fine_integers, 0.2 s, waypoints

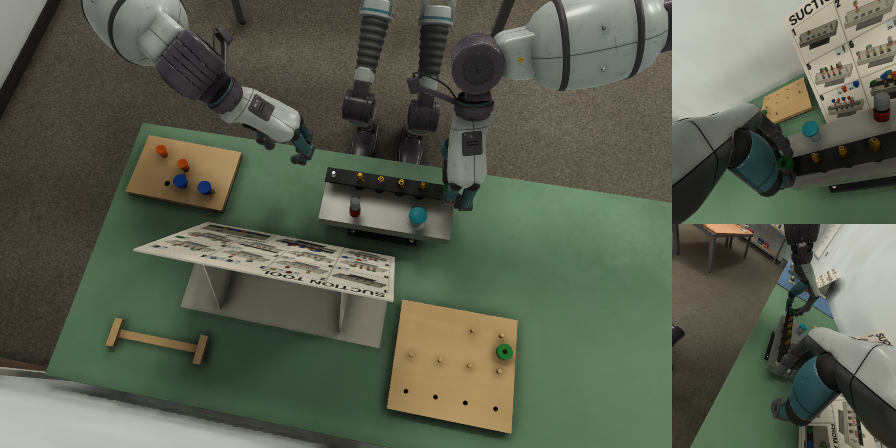R 610 -183 956, 0 0 -100, 17 99 0, 40, tips 22 28 153, 34 89 154, 9 88 155. L 625 155 925, 0 1 -100, -96 -28 0, 19, tips 23 -36 153, 34 -75 155, 10 -78 154. Base. Camera 1052 36 1772, -35 -10 -93, -19 98 -3
61008,-18334,95649,-2635,-31285,-28,4008,2152,2790,15288,3393,8858,15432,919,8817,15450,62456,15540,92520,-25108,18777,104,1927,2256,-3647,15322,3414,-7466,15474,975,-7763,15416,0,0,0

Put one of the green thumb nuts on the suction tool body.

61056,-18350,95651,-2485,-31266,-23,4000,2163,2785,15284,3312,8888,15436,924,8798,15356,62465,15617,92323,-20763,23585,-4,469,2380,-5110,14932,3235,-6565,15187,938,-7153,15201,-2,-10,-1
